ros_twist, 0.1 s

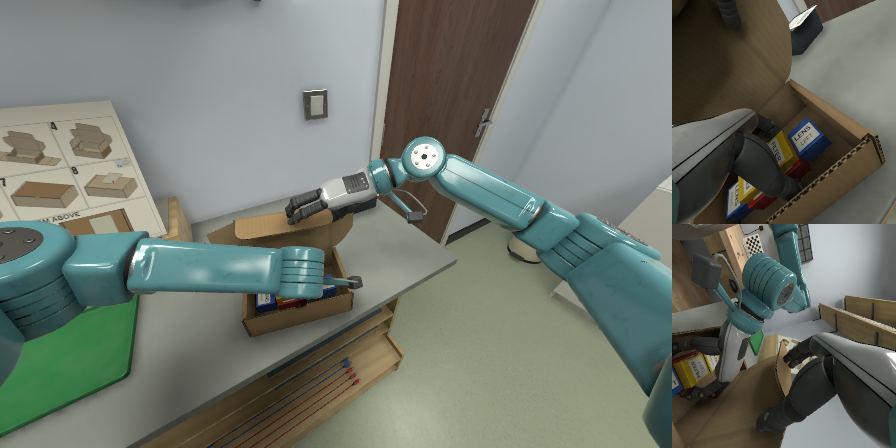R 522 -78 1071, 43 47 -77, -27 88 38, 84, tips 13 -2 125, 20 98 125, 4 97 125. L 479 -44 897, 1 0 -100, -100 0 -1, 64, tips 15 -7 125, 21 -83 126, 4 -89 125. Base. Head -15 38. Camera 161 -23 1344, 76 -21 -62, -26 -96 0

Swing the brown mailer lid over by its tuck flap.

right_twist: {linear: {x: 0.000, y: 0.000, z: 0.000}, angular: {x: 0.00, y: 0.00, z: 0.00}}
right_gripper: {position: 0.084}
right_thumb: {thumb_x: 0.000, thumb_y: 0.000, thumb_z: 0.000}
right_index: {index_x: 0.013, index_y: -0.015, index_z: 0.001}
right_middle: {middle_x: 0.000, middle_y: 0.000, middle_z: 0.000}
left_twist: {linear: {x: 0.000, y: 0.000, z: 0.000}, angular: {x: 0.00, y: 0.00, z: 0.00}}
left_gripper: {position: 0.049}
left_thumb: {thumb_x: -0.010, thumb_y: 0.026, thumb_z: 0.000}
left_index: {index_x: -0.010, index_y: -0.030, index_z: -0.002}
left_middle: {middle_x: 0.000, middle_y: -0.012, middle_z: -0.001}
cmd_vel: {linear: {x: 0.000, y: 0.000}, angular: {z: 0.00}}
head: {pan: 0.00, tilt: 0.00}
